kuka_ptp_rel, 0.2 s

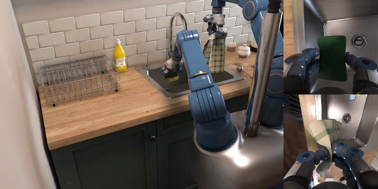R joints -14 37 -24 54 -6 89 -5, 560 -257 1186, 0 0 -100, 100 0 0, 1, tips 0 -13 113, 15 10 114, -15 10 114. L joints -27 69 -10 56 -32 50 130, 664 -28 954, 37 13 -92, 2 -99 -13, 49, tips 0 37 116, 15 -34 117, -15 -35 118. Torso joints 193. Camera -603 672 1604, 81 -33 -48, -39 -92 -5

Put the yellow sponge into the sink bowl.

R: PTP_REL {A1 0.03, A2 -0.11, A3 -0.01, A4 0.14, A5 0.00, A6 -0.07, A7 -0.05}
R: GRIP(0.0)
L: PTP_REL {A1 0.01, A2 4.27, A3 -0.38, A4 -0.33, A5 -1.20, A6 -3.21, A7 2.96}
L: GRIP(33.7)
